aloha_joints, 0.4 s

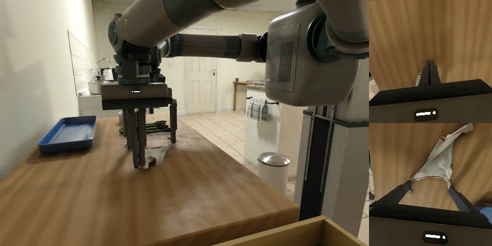R joints 94 5 -102 89 -86 79 -21, 575 85 13, 0 0 -100, 97 25 0, 127. L joints 101 48 -107 106 94 -79 -22, 595 283 40, 1 1 -100, 98 19 1, 2. Torso joints 677. Base. Camera 539 742 235, -10 -96 -24, -99 11 -2
[1.764, 0.835, -1.875, 1.844, 1.636, -1.382, -0.391, 0.01, 1.643, 0.081, -1.773, 1.548, -1.497, 1.373, -0.366, 1.00, 0.677, 0.000, 0.000, 0.000]

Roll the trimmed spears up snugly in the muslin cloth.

[1.734, 0.847, -1.883, 1.838, 1.609, -1.359, -0.402, 0.01, 1.638, 0.080, -1.778, 1.545, -1.500, 1.371, -0.366, 1.00, 0.676, 0.000, 0.000, 0.000]
